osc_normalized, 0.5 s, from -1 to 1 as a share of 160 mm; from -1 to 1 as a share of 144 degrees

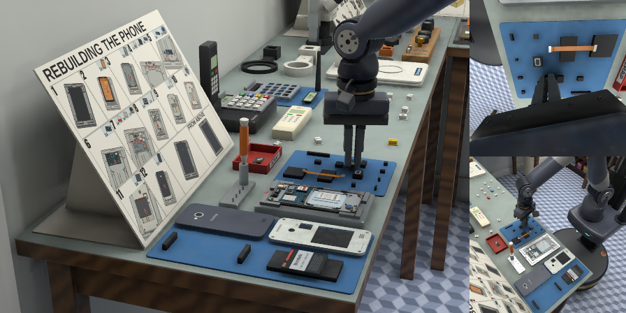R 465 -133 21, 0 0 -100, 96 27 0, 5. Base. Camera 254 1055 537, 32 -86 -39, -94 -34 -2

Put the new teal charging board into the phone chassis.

[-0.029, 0.165, 0.170, 0.000, 0.001, -0.014, 0.89, 0.000, 0.000, 0.000]
